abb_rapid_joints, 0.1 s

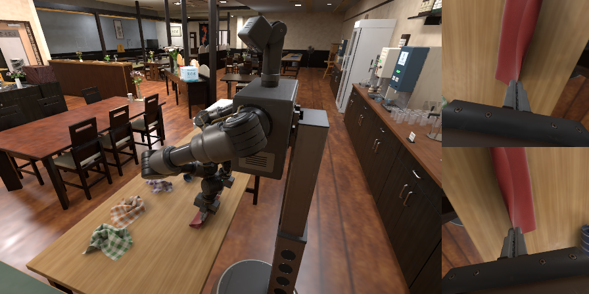R joints 65 1 -131 119 -75 -52 127, 280 -116 64, 23 -1 -97, 97 -3 23, 2. L joints 64 0 -128 116 -76 -51 122, 287 90 65, 23 0 -97, -97 3 -23, 2. Torso joints 913. Base. Camera -57 804 841, 30 -84 -45, -94 -34 0
T_ROB_R: MoveAbsJ [65.2,1.0,-131.4,118.9,-75.0,-52.4,127.3], vmax, fine, tool0;
T_ROB_R: g_MoveTo 1.9;
T_ROB_L: MoveAbsJ [64.3,-0.2,-127.6,116.0,-76.1,-50.7,121.7], vmax, fine, tool0;
T_ROB_L: g_MoveTo 1.9;
Set_torso [912.7];
Set_base [0.0,0.0,0.0];

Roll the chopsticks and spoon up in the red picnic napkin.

T_ROB_R: MoveAbsJ [61.2,-0.7,-133.8,115.7,-76.0,-56.8,129.2], vmax, fine, tool0;
T_ROB_R: g_MoveTo 0.2;
T_ROB_L: MoveAbsJ [60.6,-1.4,-130.1,113.2,-76.2,-55.4,122.6], vmax, fine, tool0;
T_ROB_L: g_MoveTo 0.0;
